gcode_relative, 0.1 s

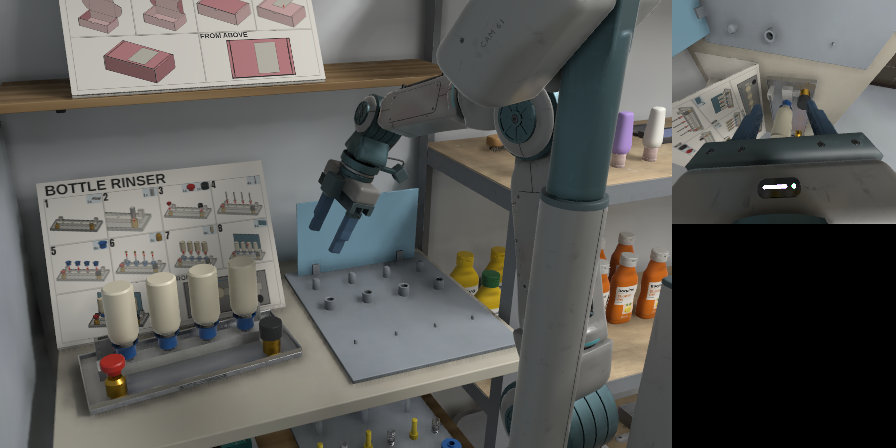R 504 153 194, 14 38 -91, -97 -15 -21, 64. Base. Camera -456 497 633, 87 -33 -38, -35 -94 0

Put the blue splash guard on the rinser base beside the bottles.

G91 G1 X13.8 Y-17.1 Z-4.3 A4.2 B1.3 C-0.4 S63.7
